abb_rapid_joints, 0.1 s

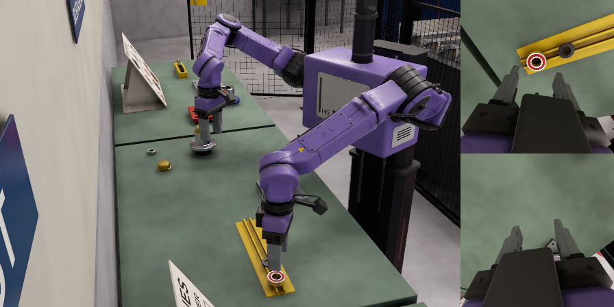R joints 139 55 50 116 83 99 -90, 445 -241 162, 1 -2 -100, -94 -33 0, 55. L joints 123 19 25 66 -14 -77 -18, 625 265 82, 0 0 -100, -81 -58 0, 58. Torso joints 716. Base. Camera 1215 911 766, -53 -73 -44, -80 60 -4
T_ROB_R: MoveAbsJ [138.7,55.1,49.6,115.6,83.2,98.5,-90.4], vmax, fine, tool0;
T_ROB_R: g_MoveTo 55.4;
T_ROB_L: MoveAbsJ [122.9,19.3,25.3,66.5,-13.6,-76.7,-17.7], vmax, fine, tool0;
T_ROB_L: g_MoveTo 57.8;
Set_torso [716.4];
Set_base [0.0,0.0,0.0];

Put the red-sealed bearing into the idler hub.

T_ROB_R: MoveAbsJ [140.2,59.1,44.7,107.7,80.6,100.6,-99.5], vmax, fine, tool0;
